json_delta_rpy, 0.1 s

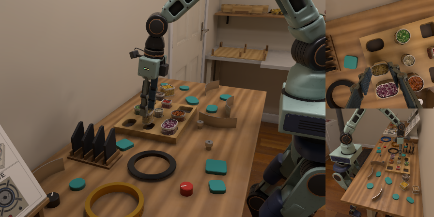R 526 192 102, 13 1 -99, 1 -100 0, 49. Base. Camera 149 1008 496, 33 -85 -41, -93 -37 0

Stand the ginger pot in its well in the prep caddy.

{"arm": {"position": {"x": -0.9, "y": -0.1, "z": -7.2}, "grip": 0.29}}
